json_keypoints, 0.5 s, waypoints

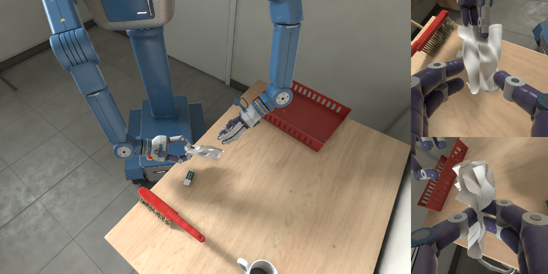R 504 148 76, -1 94 -33, 66 -24 -71, 0, tips 0 -9 143, 12 6 144, -12 7 145. L 496 271 134, 18 -79 -58, -88 13 -45, 32, tips 0 24 145, 12 -25 146, -12 -25 147. Camera 997 153 799, -60 6 -80, 13 99 -2
{"right": {"points": [505.5, 34.5, 116.2, 497.4, 150.1, 83.2, 510.7, 145.2, 69.0], "thumb": [0.0, -8.6, 143.5], "index": [11.5, 6.3, 144.4], "middle": [-11.5, 7.1, 144.8]}, "left": {"points": [474.0, 365.8, 204.2, 472.7, 274.0, 122.7, 518.9, 267.3, 146.1], "thumb": [0.0, 24.4, 144.8], "index": [11.5, -25.0, 146.4], "middle": [-11.5, -25.0, 146.5]}}

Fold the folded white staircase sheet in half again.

{"right": {"points": [504.8, 35.4, 119.2, 499.6, 152.2, 90.3, 506.6, 146.4, 72.5], "thumb": [0.0, 8.1, 134.5], "index": [11.5, -4.7, 139.3], "middle": [-11.5, -4.3, 140.0]}, "left": {"points": [478.1, 352.8, 222.1, 471.6, 265.1, 135.4, 524.9, 259.3, 156.5], "thumb": [0.0, 27.7, 145.7], "index": [11.5, -26.6, 147.0], "middle": [-11.5, -27.3, 147.1]}}
